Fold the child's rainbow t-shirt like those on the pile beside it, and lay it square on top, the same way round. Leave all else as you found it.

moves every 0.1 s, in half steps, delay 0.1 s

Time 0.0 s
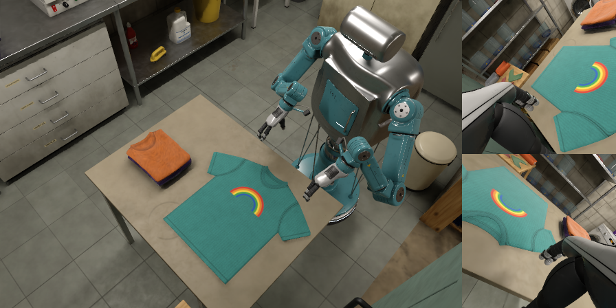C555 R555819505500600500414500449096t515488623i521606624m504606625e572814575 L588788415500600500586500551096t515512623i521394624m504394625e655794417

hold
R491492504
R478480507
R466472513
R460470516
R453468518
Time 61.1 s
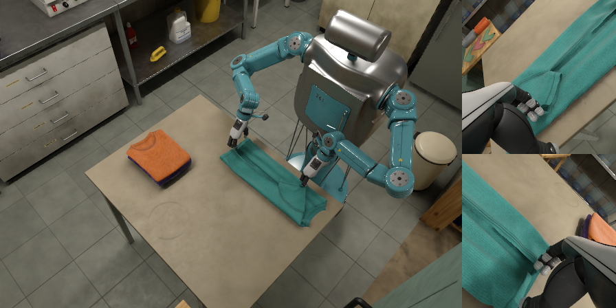C555 R520831501516597516431523431049t515515624i521579626m504579625e522793582 L593830455516597516569478569050t515486625i521420625m504421625e651767410

hold
R505486489498492502500t500505500i500495500m500495500 L500498500500508500500t500493500i500505500m500505500
R511472476498486502500 L502496500500514502500
R516466465496480501500t500505500i500495500m500495500 L502494498499520504500i500505500m500505500
R520468455496478499500t500500501i500499500m499500500 L500492498499522504500i500502500m500501500
R525470450496476501500t500507499i500495499m500498499 L498492500499526504500t500490498i500506499m500503499
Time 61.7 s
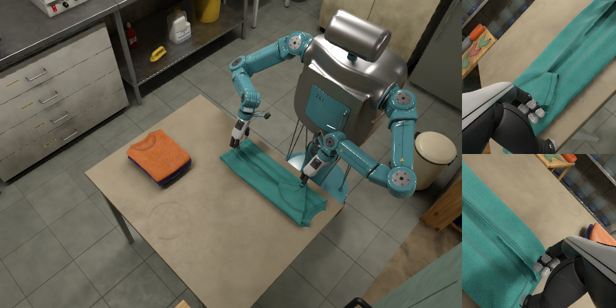C555 R522825496514598515439520423040t515519624i521574626m504574625e520793576 L593829454516598514576479561039t515479625i521425625m504426625e654765409

R531472443496472501500t500501500i500498500m500498500 L500492500499528506500t500499500i500501500m500501500
R534476438494470501500t500505499i500496499 L500490500499530506500t500493499i500505499m500503500
R537480432494470501500t501510499i500493499m500496500 L500490498501530506500t500505501i500499501m500500501e526478495
R540484429494468501500t500499500i500501500m500500501 L500490498501532506500i500499500
R544486428494466501500 L500488498499534506500
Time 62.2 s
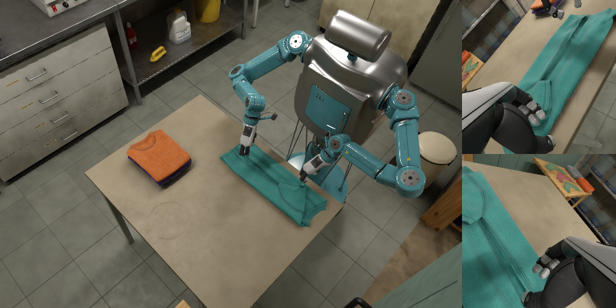C555 R530819480509599514461516409027t516527623i521568624m504571625e521793560 L593826454514599509591483539032t515475624i521429625m504428625e661761408

R545490426492466500500t499494501m500501500 L500488500499536506500t500502500
R545496424492466500500 L498488500500536508500
R543498423492466500500 L498488498500534508500
R545500424491466502500 L498488498501534506500
R545504426491466502500 L498488498499534506500
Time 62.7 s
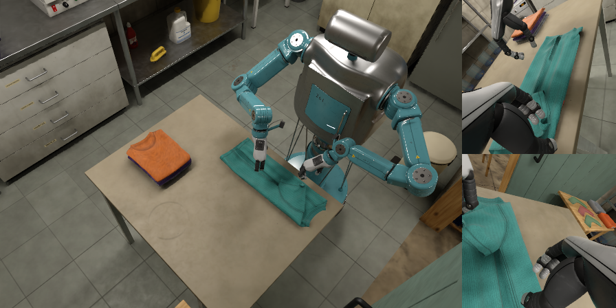C555 R542817460505599510491510401035t515521624i521572625m504572625e525791543 L593823454510599505599490508036t515479624i521428625m504427625e668757407

R544506428494466501500 L497490495499534506500
R546506430494468501500 L497492495499534506500
R545508434492468500500 L495492495499532506500e509478498
R542510438492470500500 L495494495501530506500e506478499
R539510441494472501500 L493498494501528506500
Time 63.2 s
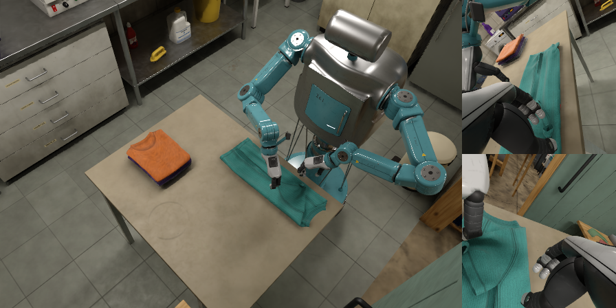C555 R553819441501600505521505402035t515521624i521572625m504572625e532788527 L591821452505600501597495478036t515479624i521428625m504427625e671752407

R537508445494474501500 L495502495499526506500
R533508450494478501500 L495504495499524504500
R528508457494480501500 L495504497499522504500
R522506464496482501500e517478469 L496504499500518502500
R513504478e506482481 L498502500500510502500
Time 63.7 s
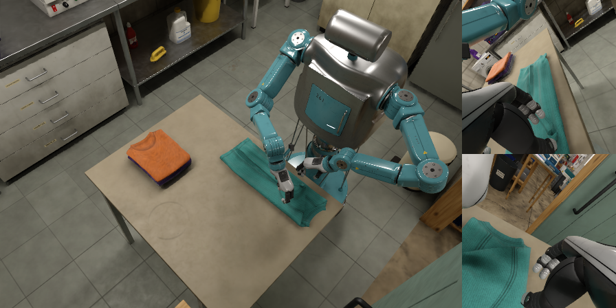C555 R562821427500600501542501409035t515521624i521572625m504572625e540784516 L590821451501600500590499457036t515479624i521428625m504427625e670750407

hold
R500500500498500500500
hold
hold
B501504501
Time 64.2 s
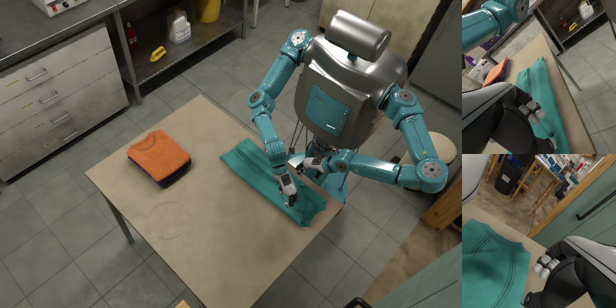C555 R563822425500600500544500410035t515521624i521572625m504572625e540783516 L590821451500600500589499454036t515479624i521428625m504427625e670750407

B503516502
B505531503
B506542505
B507543505
B506535504
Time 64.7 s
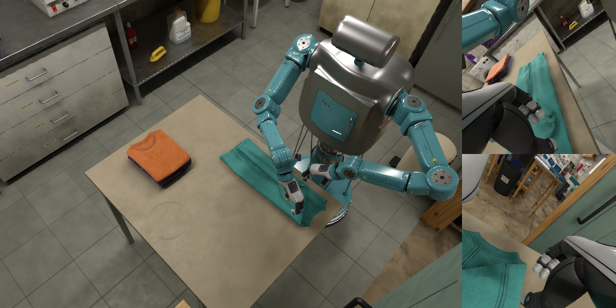C555 R573822413500600500545500411035t515521624i521572625m504572625e550783501 L599822439500600500589499455036t515479624i521428625m504427625e682750394

B503519502
hold
hold
hold
hold
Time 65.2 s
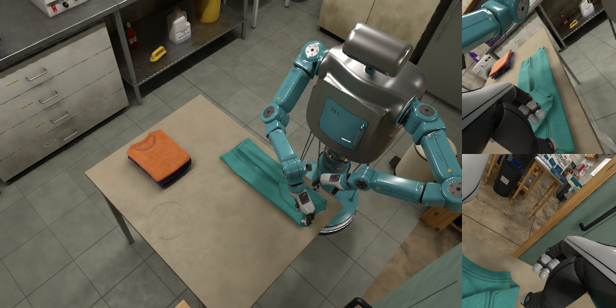C555 R577822407500600500546500411035t515521624i521572625m504572625e552783497 L603821433501600500590499456036t515479624i521428625m504427625e685750390

hold
L500500500
hold
hold
R502510500500496500500 L500512500500504500500
